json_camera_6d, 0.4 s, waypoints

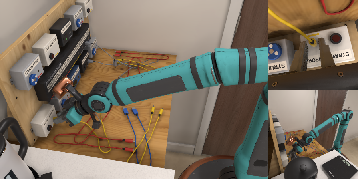R -281 106 934, -79 36 50, -18 64 -75, 22. Camera 738, -1 -76 -65
{"arm": {"position": [-0.281, 0.106, 0.934], "rotation": [0.586, 0.683, 0.436, -0.184, 0.636, -0.750], "gripper": 0.022}}

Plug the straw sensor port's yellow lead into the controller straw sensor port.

{"arm": {"position": [-0.264, 0.091, 0.917], "rotation": [0.587, 0.683, 0.435, -0.185, 0.636, -0.749], "gripper": 0.022}}
